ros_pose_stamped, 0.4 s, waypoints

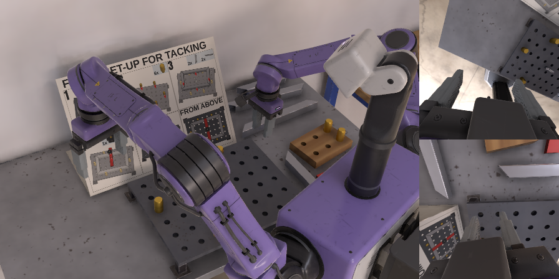R 507 -286 138, 1 0 -100, -99 13 -1, 38. L 518 275 376, 0 0 -100, 0 -100 0, 94. Base. Camera -244 767 1226, 50 -55 -66, -72 -69 3
right_pose: {position: {x: 0.5068, y: -0.2862, z: 0.1380}, orientation: {x: -0.659, y: 0.752, z: -0.001, w: 0.003}}
right_gripper: {position: 0.0384}
left_pose: {position: {x: 0.5185, y: 0.2751, z: 0.3758}, orientation: {x: 1.000, y: 0.000, z: 0.000, w: 0.000}}
left_gripper: {position: 0.0940}
base: {forward: 0.0000, left: 0.0000, turn_left: 0.000}

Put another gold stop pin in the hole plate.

right_pose: {position: {x: 0.4166, y: -0.4456, z: 0.1388}, orientation: {x: -0.659, y: 0.752, z: 0.000, w: -0.001}}
left_pose: {position: {x: 0.5184, y: 0.2753, z: 0.3758}, orientation: {x: 1.000, y: 0.000, z: 0.001, w: 0.000}}
base: {forward: 0.0000, left: 0.0001, turn_left: 0.000}
